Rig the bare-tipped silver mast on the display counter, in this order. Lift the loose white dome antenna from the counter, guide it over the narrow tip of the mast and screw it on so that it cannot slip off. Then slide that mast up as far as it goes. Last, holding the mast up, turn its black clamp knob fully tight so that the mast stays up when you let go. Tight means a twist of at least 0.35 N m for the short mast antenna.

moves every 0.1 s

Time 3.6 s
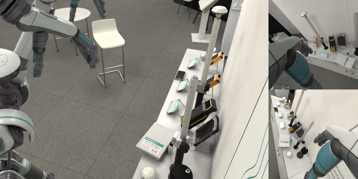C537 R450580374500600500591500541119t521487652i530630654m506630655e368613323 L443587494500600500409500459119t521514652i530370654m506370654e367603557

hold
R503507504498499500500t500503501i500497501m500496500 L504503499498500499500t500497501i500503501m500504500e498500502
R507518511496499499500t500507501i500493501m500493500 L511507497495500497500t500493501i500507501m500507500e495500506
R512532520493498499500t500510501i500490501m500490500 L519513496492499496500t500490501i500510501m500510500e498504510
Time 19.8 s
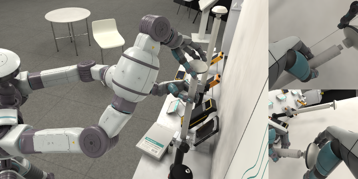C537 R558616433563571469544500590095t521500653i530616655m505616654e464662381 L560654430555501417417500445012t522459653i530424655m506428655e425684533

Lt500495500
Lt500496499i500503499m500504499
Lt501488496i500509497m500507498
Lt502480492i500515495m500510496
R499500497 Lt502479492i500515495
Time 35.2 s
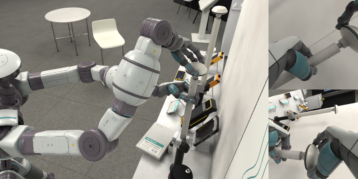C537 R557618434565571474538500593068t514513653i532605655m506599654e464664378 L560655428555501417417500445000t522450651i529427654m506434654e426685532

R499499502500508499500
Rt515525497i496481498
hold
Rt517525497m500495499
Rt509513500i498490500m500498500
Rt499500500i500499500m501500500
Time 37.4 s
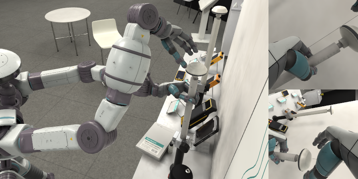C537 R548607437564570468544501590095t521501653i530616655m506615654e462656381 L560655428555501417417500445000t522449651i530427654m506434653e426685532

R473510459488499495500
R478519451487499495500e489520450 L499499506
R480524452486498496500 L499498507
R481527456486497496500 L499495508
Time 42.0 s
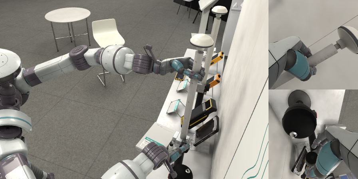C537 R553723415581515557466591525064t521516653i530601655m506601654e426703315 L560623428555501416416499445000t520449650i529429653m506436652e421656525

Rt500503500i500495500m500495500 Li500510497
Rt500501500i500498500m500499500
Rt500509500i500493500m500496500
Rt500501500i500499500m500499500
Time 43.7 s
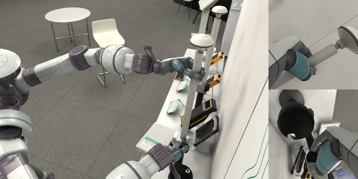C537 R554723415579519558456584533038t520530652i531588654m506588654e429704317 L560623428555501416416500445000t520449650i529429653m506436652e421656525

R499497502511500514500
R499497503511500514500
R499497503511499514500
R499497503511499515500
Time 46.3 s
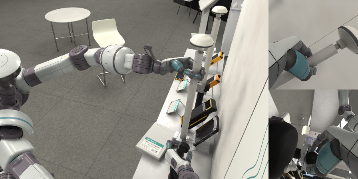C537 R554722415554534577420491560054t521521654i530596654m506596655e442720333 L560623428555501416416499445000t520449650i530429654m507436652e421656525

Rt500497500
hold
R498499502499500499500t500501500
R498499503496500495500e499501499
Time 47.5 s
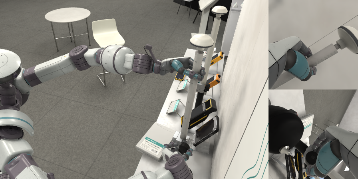C537 R554722415568531566428543554058t521519654i530597654m506597655e437717327 L560623428555501416417499445000t520449650i530428654m507436652e421657525

R497499503489500485500
R497499503489500485500e491491489
R497499502488500485500
R498499502488500485500 Lt504483494i499509497
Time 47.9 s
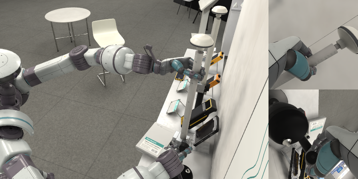C537 R554723415574526562440566545058t521519654i530598654m506597655e433714323 L560623428555501417417499445000t520449650i530428654m507436652e421657525

R498499503489500485500
R497499503489500486500
R497499502490500488500
R498499502492500489500
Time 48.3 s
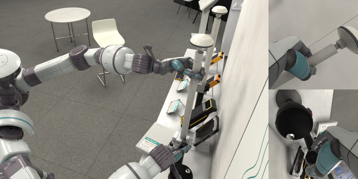C537 R554723415578520559454582534058t521519654i530598654m506597655e430712320 L560623428555501416416500445000t520448651i529428654m507435652e421657525

R499499503493500491500
R498499502
R498498502498501498500
hold
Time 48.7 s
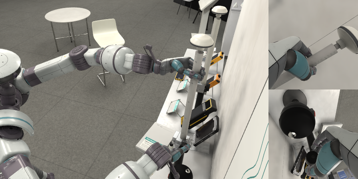C537 R554723415580517557460587530058t521519654i530598654m506597655e429711319 L560623428555501417417500445000t520448651i529428654m507435652e421657525

hold
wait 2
Rt500504500i500497500m500496500
Rt500507500i500493500m500493500
Rt500510500i500490500m500490500 Lt505483493i500510497m499501500
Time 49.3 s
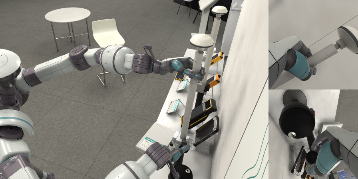C537 R554723415580517557460587530052t521522654i530595654m506594655e429711319 L560623428555501416416500445000t520448651i529428654m507435652e421657525

Rt500512500i500489500m500489500
Rt500505500i500494501m500495500
Rt500500499i500499500m500499500
Rt501508497i499495498m500497498
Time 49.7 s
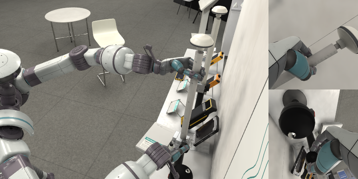C537 R553723415580517557460587530041t521527654i530590655m506588655e429711319 L560623428555501417417500445000t520448650i530428654m505435653e421657525

Rt502518496i499489497m500494498
Rt502524494i499484496m501491497
Rt502522495
R499498502502500502500t502522494i500483496m501490497
R499498502506500507500
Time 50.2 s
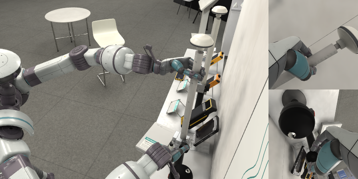C537 R554723415580518558459586531038t521530653i530589654m506587655e429711319 L560623428555501417417500445000t520448650i530428654m505435653e421657525

R499498502509500511500
R499498502510500513500
R499498502510499514500e508503508
R499498502511499515500
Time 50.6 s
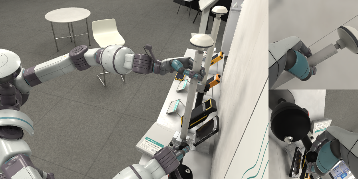C537 R554723415575525561443570542037t520530653i531588654m506587655e432713321 L560623428555501417417500445000t520448650i530428654m505435653e421657525

R499498502511500515500
R499498503511500515500
R499498503511500514500
R499498503511500514500
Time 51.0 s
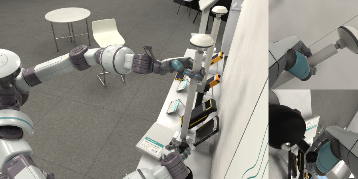C537 R554723415569530565430549552037t520529653i531587654m506586655e435715325 L560623428555501417417500445000t520448650i530428654m505435653e421657525

R499498502511500514500t504523494i499486496m500492497
R499498502511500515500
R499498503511500515500e507504509
R499498503511500514500
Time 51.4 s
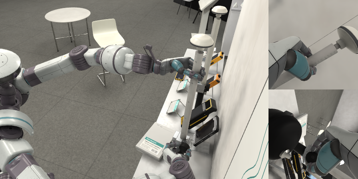C537 R554723415563533570423527557037t521529653i531587654m506585654e438718329 L560623428555501417417500445000t520448650i530428654m505435653e421657525

R499499503511500514500
R499499503511500514500
R499499503511500514500
R499499503510500513500
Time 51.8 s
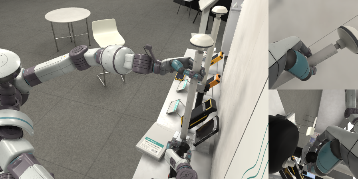C537 R554722415556534576420498560037t521528653i531586654m506585654e441721333 L560623428555501417417500445000t520448650i530428654m505435653e421657525

R499499503508500511500
R498499504507500510500e503511508
R498499504506500507500t506525494i499489498e502512507
Re501508505
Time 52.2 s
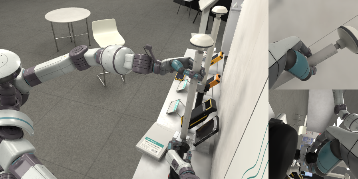C537 R554722414551533579421483558035t518529653i531583653m506585654e443725337 L560623428555501417417500445000t520448650i530428654m505435653e421657525

hold
Rt509525494
R498499506500501501500
hold
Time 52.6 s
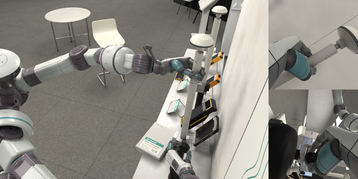C537 R554722414551534579421483558035t518529653i531583653m506584654e443725337 L560623428555501417417500445000t520448650i530428654m505435653e421656525

hold
R499500506502500503500t509529493i498490498m500493498
R499500506504500506500e502510507
R499500506506501508500t510529492e502514508
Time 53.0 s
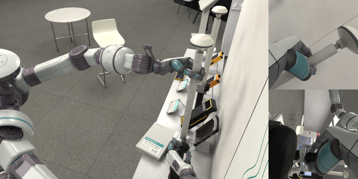C537 R554722414549533580422476558030t521532653i530582653m505584654e443726338 L560623428555501417417500445000t520448650i530428654m505435653e421657525

R499501507506501508500t509525493i499492498e502513508
Rt500514496m501494498e502508507
Rt499514495
hold
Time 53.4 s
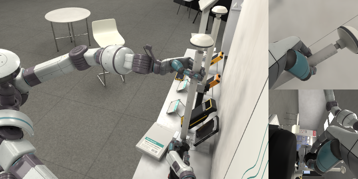C537 R554722413548533581424469558024t524538652i530581653m505584654e443729339 L560623428555501417417500445000t520448650i530428654m505435653e421657525

Rt500516495i500491497
R500500509500499500500
Rt499508498i500497499m500498499
Rt498493501i500508501m500507500
Rt498483502i500516502m500513501
Rt498480502i500518502m500514501
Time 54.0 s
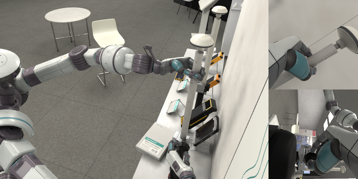C537 R553722414548533581424469557028t524537651i530583654m506587654e443729339 L560623428555501417417500445000t520448650i530428654m505435653e421657525

Rt497478502i500511501m500508501
Rt496479501
Rt499494500i500500499
Rt500502500
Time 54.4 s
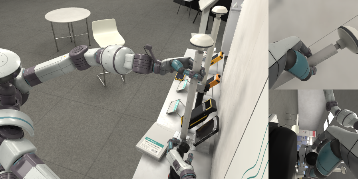C537 R554723416548532582424469557065t521513653i530598655m505598655e444730340 L560623428555501417417499445000t520448650i530428654m505435653e421656525

Rt501506500
R499499502499500499500
R500499505496500495500t500502500
R501500506493500491500
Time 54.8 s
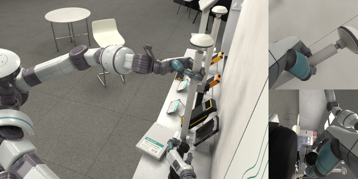C537 R554723415548533581423470557059t522518653i530597654m505598655e444729340 L560623428555501417417500445000t520448650i530428654m505435653e421656525

R500499506490500487500
R499500506489500486500
R499499505488500485500
R498499504488500485500
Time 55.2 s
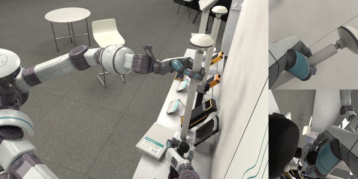C537 R555723417555534576420496560059t521518653i530597654m506598655e443727339 L560623428555501417417500445000t520448650i530428654m505435653e421657525

R497497503489500485500e494490487
R497498502489500485500
R498498502488500485500
R498498503489500486500
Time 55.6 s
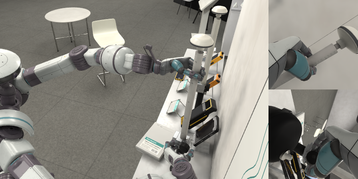C537 R555723417563533571422524558059t521518653i530597654m506598655e441724334 L560623428555501417417500445000t520448650i530428654m505435653e421657525

R497499503490500487500 Lt504483493i500509497
R497499502490500488500
R498498502491500489500
R499499503493500491500
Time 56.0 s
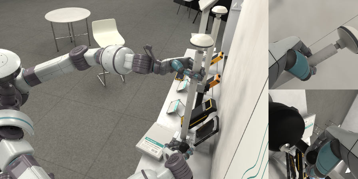C537 R555723417568531566428545553059t521518653i530597654m506597655e438722330 L560623428555501417417500445000t520448650i530428654m505435653e421657525

R498499503496500495500
hold
hold
R499499502
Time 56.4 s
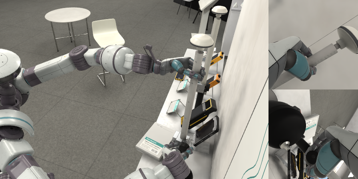C537 R555723417570530565430550552059t521518653i530597654m506597655e438721329 L560623428555501417417499445000t520448650i530428654m505435653e421657525

Rt500502500i500499501m500498500
Rt500505500i500495501m500494500
Rt500508500i500492500m500491500
Rt500510500i500490500m500489500
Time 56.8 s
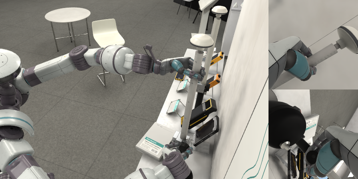C537 R555723417570530565430550552050t521522653i530593655m506592655e438721329 L560623428555501417417499445000t520448650i530428654m505435653e421657525

Rt500511500m500494500
Rt500498500i500495500m500494500
Rt500503499m500498499
Rt501513497i499491498m500495498
Rt502525494i499486496m501493497
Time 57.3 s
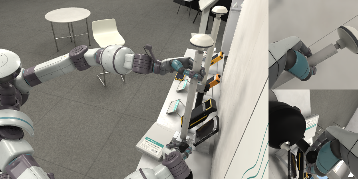C537 R555723417570530565430550552041t521525653i530587655m505586655e438721329 L560623428555501417417499445000t520448650i530428654m505435653e421657525

Rt502527493i499484495m501492497
Rt502527493i500483495m501491497
R498498502503500504500i500483496
R498498502506500509500t502526494
R499498502509500512500e505502507
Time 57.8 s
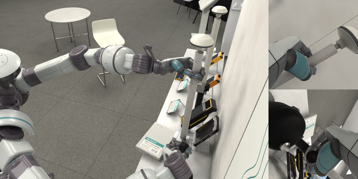C537 R555723417568531567428543554038t520527653i531586655m506585654e439722331 L560623428555501417417499445000t520448650i530428654m505435653e421657525

R499498502510500513500
R499498502511500514500t507526494m500490497
R499498503511500515500
R499498503511500515500t512525494
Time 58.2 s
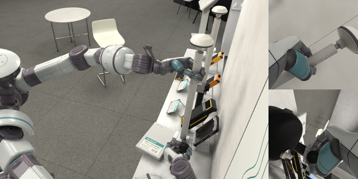C537 R555723416562533571422521559037t513528652i532585655m506586655e441724334 L560623428555501417417499445000t520448650i530428654m505435653e421657525

R499498503511499515500
R499499503511499514500t515525494
R500500503510500513500t516526494m500491497
R500501503508500512500
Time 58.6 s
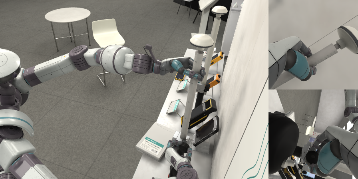C537 R555722416556534575420500560036t512529652i532585655m506584654e443727338 L560623428555501417417499445000t520448650i530428654m505435653e421657525

R500501503507500510500t519526495i497483495
R500503504504500507500t520525494
R499503504502500504500
R499504504t522524494m500495498
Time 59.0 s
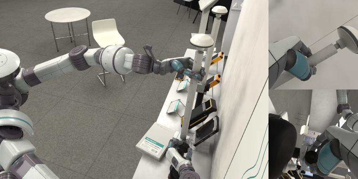C537 R555722416553533578421488560034t512529652i530586655m506582653e444728339 L560623428555501417417499445000t520448650i530428654m505435653e421657525

hold
Rt514518497i499488497m500497499 Lt502487495i500507498
Rt506506500i500496499m500499500 Lt501496499i500502500m500501500
Rt500499500i500501500m500501500 Lt500501500i500499500m500499500
hold
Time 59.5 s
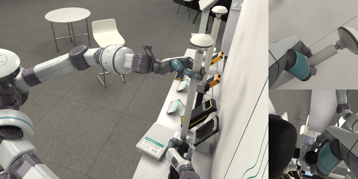C537 R555722416553534578421487560037t510527652i530587655m505582654e444728340 L560622428555500417417500445001t519451651i530426654m505434653e421657525

Ri500501500m500501500 Lt501499499i500500499
Rt502500500i500501500m500501500 L499497506t501498499i500500499m500499500
Rt502499500i500503500m501503500 Lt501499499i500498500m500498499
R500500502t506496501i500507500m501510501 Lt501505500i500492501m500490500
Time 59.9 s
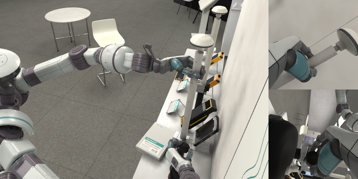C537 R555723417553534578421486559043t511524652i530589655m506585654e444728340 L560622429555501417417500445006t519454651i530425654m505431653e421656526

Rt510492501i500509500m501515500e501497499 Lt502513501i500488501m500487500
Rt512489501i500510499m500514500 Lt502519501i500487500m501484499
Ri499506500m500507500 Lt502522501i500488500m501482501
Rt502498501 Lt501514501i500490500m500486501
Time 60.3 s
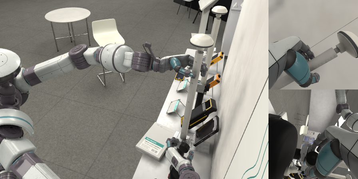C537 R555723418552534578421486559064t522514653i530598654m506599654e444728339 L560621431555500417417500445039t522472652i530411654m506415653e421656526

Rt499502500 Lt500506501
Li500498500
R499499499t499502500 L499500501i500501500
R495497494 L496500507
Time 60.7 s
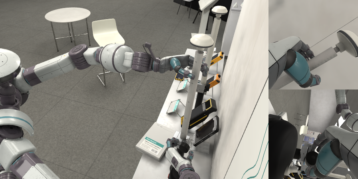C537 R554723417553534578421486559063t522516653i529599655m506599654e444728339 L559621430555501417417500445052t522478653i530406654m505406654e421656526

R489493486 L491500514e496499519
R478486476 L484499524e492499533
R467478472 L477498532e489501543
R458473476 L474499537e486501547
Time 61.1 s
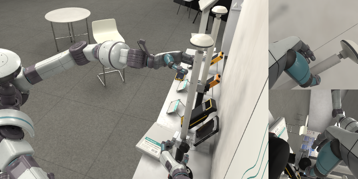C537 R544716407553534578421486560062t521517653i529599655m506599654e436725329 L553621441556500417417500444051t522478653i530407654m505406654e418656539

R455471485e467491466 L474499537e483500546
R458474490e472499475 L477500533e484500540
R465480493e478505483 L482502528e486501533
R474485494e485507490 L488503521e488501525
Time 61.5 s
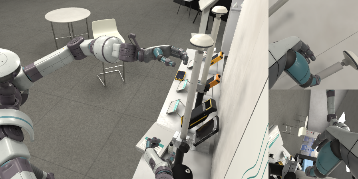C537 R528706403553534577421487560062t521517653i529599655m506599654e423722317 L543621454556500417417500444051t522478653i530407654m505406654e412657555

R481488495e490509495 L492501515e491499518
R489493497e496507499 L495500508e494499510
Re500504501 L498501503e498500504
Le499499501
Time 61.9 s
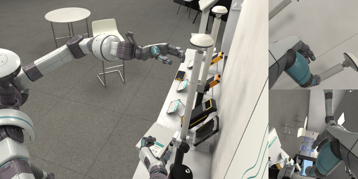C537 R524703402553534578421486560062t521517653i529599655m506599654e420725315 L541621457555500417417500445051t522478653i530407654m505406654e409657560

R501501500500499500500
L501501500
hold
hold
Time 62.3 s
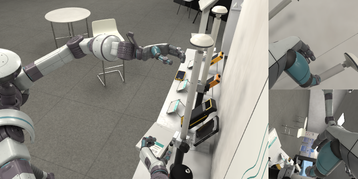C537 R524703402552534578420486559062t521517653i529599655m506599654e421725316 L542621457555500417417500445051t522478653i530407654m505406654e409657560

hold
R500501498
R501502497 L500500501
hold
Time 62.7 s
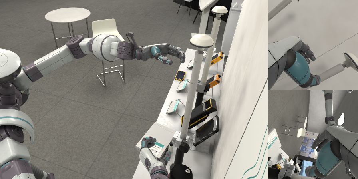C537 R524704402552534578421486559062t521517653i529599655m506599654e421725315 L541621457555500417417500445051t522478653i530407654m505406654e409657560

R501500499 L499500501
L499500500
hold
hold
